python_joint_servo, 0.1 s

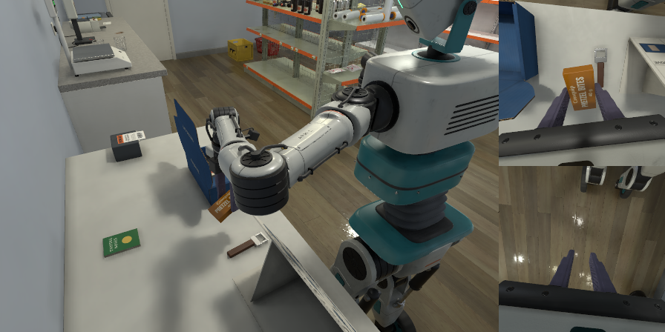R joints 83 42 -89 112 -96 89 -109, 410 -159 929, -1 -1 -100, 1 100 -1, 34. L joints 90 118 -99 131 83 -84 118, 215 481 930, 0 2 -100, -96 -26 0, 54. Torso joints 404. Base. Camera -416 687 1522, 75 -33 -58, -41 -91 -1
right.servo_j([1.450, 0.728, -1.561, 1.953, -1.673, 1.549, -1.909])
right.gripper.move(0.034)
left.servo_j([1.569, 2.063, -1.724, 2.283, 1.451, -1.459, 2.066])
left.gripper.move(0.054)
torso.move(0.404)
base.move(0.000, 0.000, 0.000)

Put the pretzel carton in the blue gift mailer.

right.servo_j([1.449, 0.728, -1.561, 1.952, -1.673, 1.548, -1.910])
left.servo_j([1.578, 1.915, -1.739, 2.336, 1.431, -1.471, 2.195])
left.gripper.move(0.051)
